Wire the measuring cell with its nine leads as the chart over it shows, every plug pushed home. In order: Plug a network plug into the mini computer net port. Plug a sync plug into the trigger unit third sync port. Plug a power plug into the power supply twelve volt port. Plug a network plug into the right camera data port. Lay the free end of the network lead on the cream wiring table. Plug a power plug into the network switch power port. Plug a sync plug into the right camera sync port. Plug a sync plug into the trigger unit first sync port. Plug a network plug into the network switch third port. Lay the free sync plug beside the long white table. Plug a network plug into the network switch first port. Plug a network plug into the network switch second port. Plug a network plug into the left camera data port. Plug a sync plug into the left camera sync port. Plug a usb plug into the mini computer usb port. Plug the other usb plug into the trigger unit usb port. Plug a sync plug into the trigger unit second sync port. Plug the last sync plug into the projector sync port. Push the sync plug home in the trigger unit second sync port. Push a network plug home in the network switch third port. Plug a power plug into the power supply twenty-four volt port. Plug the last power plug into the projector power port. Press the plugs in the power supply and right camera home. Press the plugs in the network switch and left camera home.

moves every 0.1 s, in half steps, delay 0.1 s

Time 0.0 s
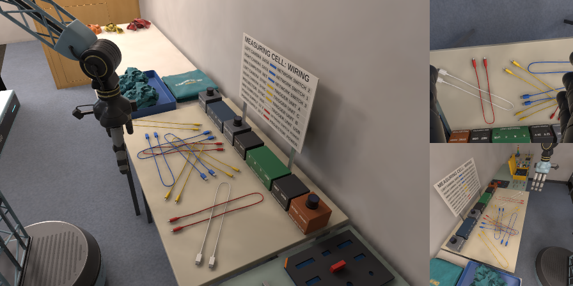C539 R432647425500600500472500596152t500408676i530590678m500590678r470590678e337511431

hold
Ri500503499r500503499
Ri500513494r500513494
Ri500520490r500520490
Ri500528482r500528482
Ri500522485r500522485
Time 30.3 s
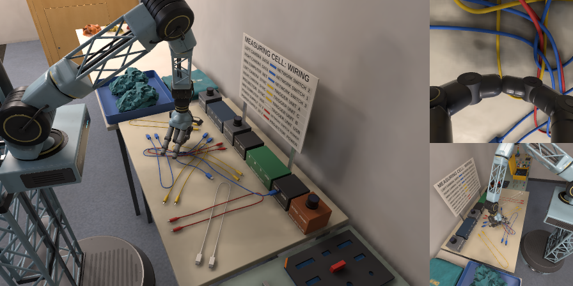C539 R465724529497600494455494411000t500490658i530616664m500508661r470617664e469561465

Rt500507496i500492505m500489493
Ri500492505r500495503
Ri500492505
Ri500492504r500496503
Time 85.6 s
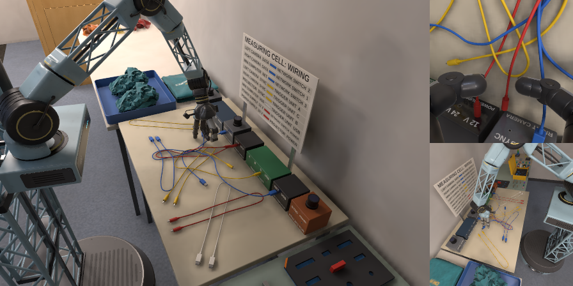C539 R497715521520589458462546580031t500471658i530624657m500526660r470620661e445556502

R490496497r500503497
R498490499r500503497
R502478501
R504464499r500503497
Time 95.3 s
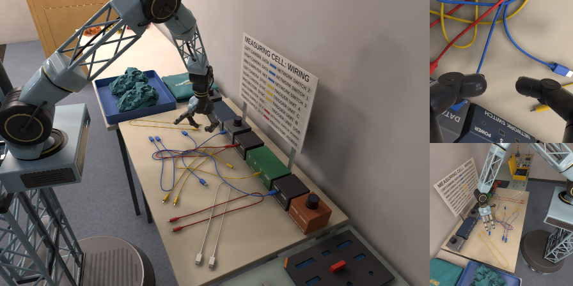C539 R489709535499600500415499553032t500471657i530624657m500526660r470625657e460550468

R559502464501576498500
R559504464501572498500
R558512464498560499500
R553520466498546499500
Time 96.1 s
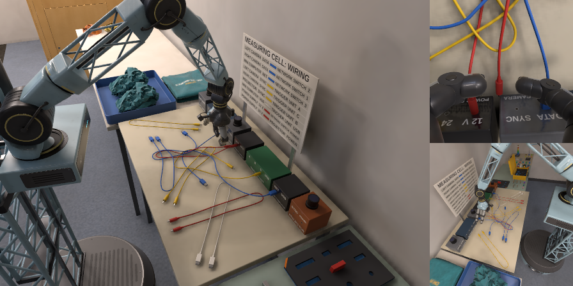C539 R508715524499600500470500596032t500471657i530624657m500526660r470625657e464554468

hold
R498502499
hold
hold
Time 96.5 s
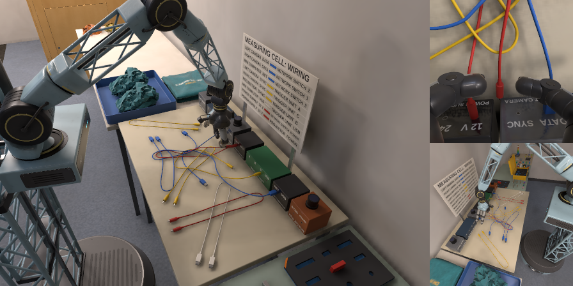C539 R508717524500600501471499596032t500471657i530624657m500526660r470625657e464556469

R500504500t500503500m500498500
R502510501498500499500t500507500m500495500
R504520501498498499500t500506500
R504526501496498499500m500495500
R503532499496498499500m500496500
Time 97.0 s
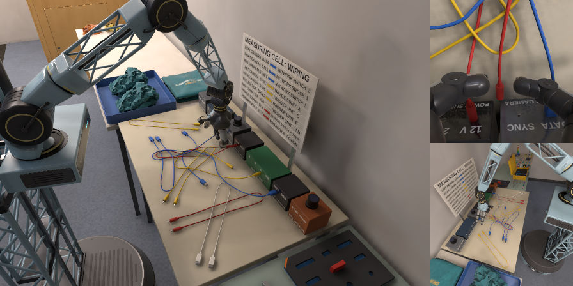C539 R509719524500600500470500595024t500476657i530624657m500523660r470625657e465557471

R503532499496498499500t500502500
R502528501498498499500t500498500m500499500
R502522501498498499500t500501499i500499501m500496498r500499501
R500514500t500500501i500501500m500499500r500500499
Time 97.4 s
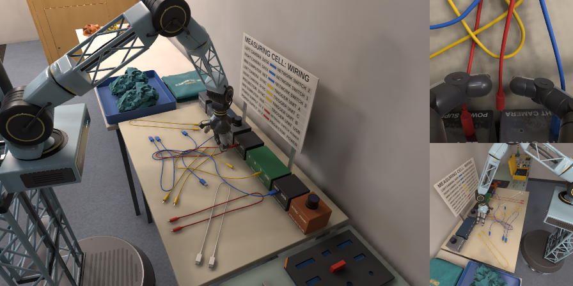C539 R509726524501600497469503595018t500478658i530624657m500519660r470625657e466562474

R498510499t500501500m500498500
R499506497t500504499i500497503m500495498r500498501
Rt500501500i500499500m500500501r500503497
Rt500502501i500501499m500502501r500503497
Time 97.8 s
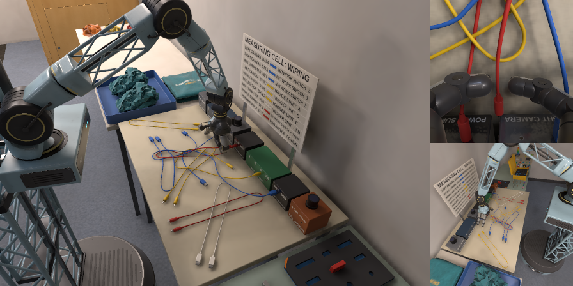C539 R509728524501600497468503595016t500478657i530624658m500517659r470621660e467563475

Ri500503497
R501502498500500500500t500503501m500497501r500504496
Rt500505500m500495500
Rt500505500i500503497
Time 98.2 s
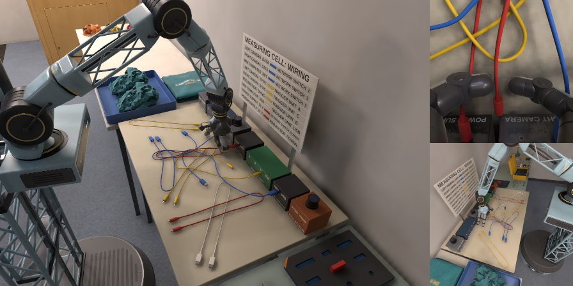C539 R509728524501600497468503595015t500480658i530622660m500518660r470621660e467563475

Rt500505500m500495500
Rt500504500m500495500
Rt500504500m500495500
Rt500504500m500495500
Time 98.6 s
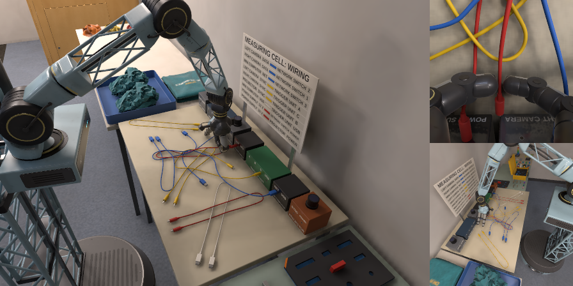C539 R509728524502600497468503595004t500484658i530621660m500511660r470621660e467563475

Rt500505500m500495500
R498500499t500502499m500494499
R497496501m500498499
R495490503t500505497i500502498m500493496r500502498
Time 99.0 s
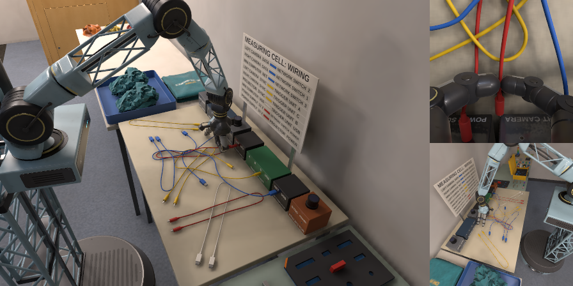C539 R509727524502600497468503595000t500486659i530621660m500509662r470621660e467563475

R493482502t500508495i500499501m500489493r500498501
R492476504t500509495i500495504m500487492r500495504
R492472504t500507496i500492506m500489494r500493505
R492474504t500504497i500491506m500494496r500494504
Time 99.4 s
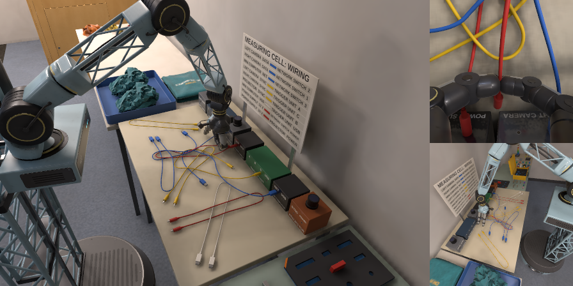C539 R508724524502600497468503595000t500488658i530619662m500506660r470616665e465560475

R493478502t500503498i500492505m500495497
R496486501i500492505
Rt500504498i500492505
Ri500492504
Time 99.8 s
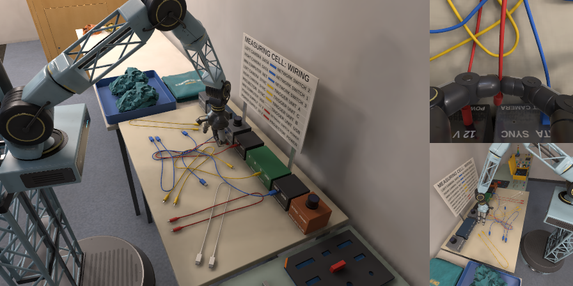C539 R507720525502600497468503595000t500487658i530608669m500506660r470604673e463557474

hold
Ri500496502
R500494500500498500500i500497502
R498486499
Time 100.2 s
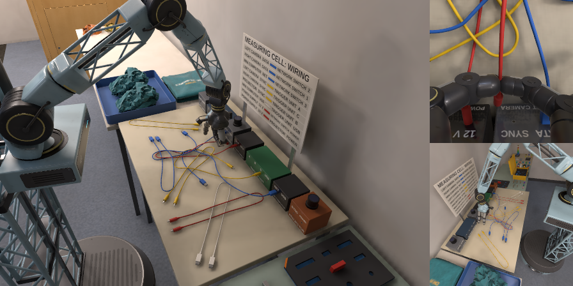C539 R507720525501600497468503595000t500487658i530600673m500506660r470604673e463557474

R494472500502494501500r500506496
R491456503502492501500i500499500
R487446508504490501500
R480446517504490501500i500499500m500493496r500504497
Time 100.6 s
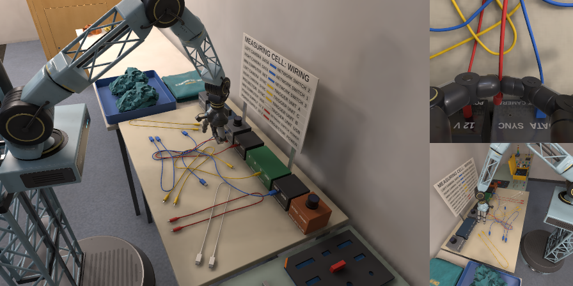C539 R506715525501600498464503593000t500487658i530598675m500506660r470605672e462553472

R474458530503488503500m500495497
R472474543503490503500
R469488553503490503500
R468496555502490501500
